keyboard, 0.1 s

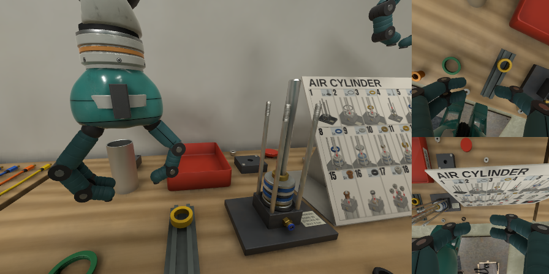R 324 -66 293, 0 100 0, 99 0 15, 29, tips 0 -24 129, 12 22 130, -12 22 130. L -96 128 182, 0 100 0, 89 0 45, 43, tips 0 30 129, 12 -29 130, -12 -29 130. Base. Head -9 17. Camera 240, 0 30 96, 100 0 0

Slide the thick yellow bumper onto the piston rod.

L> x1 B 0 -13 0.1
